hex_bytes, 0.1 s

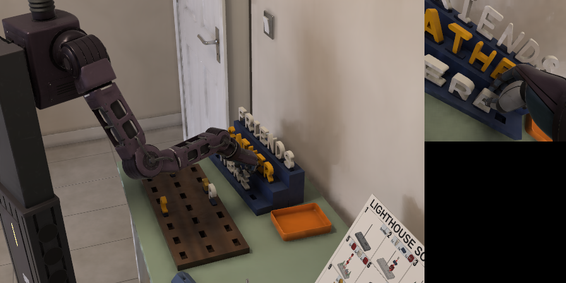R 63 978 1550, -1 99 17, 94 -4 34, 8, tips 14 29 105, 21 50 105, 6 50 106, -8 36 47, -18 35 43. Base. Camera 1063, -2 48 87, 100 4 0

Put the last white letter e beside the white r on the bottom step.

800800800800800800FFF7D874A85581185482680285D831800800800800800800800800800
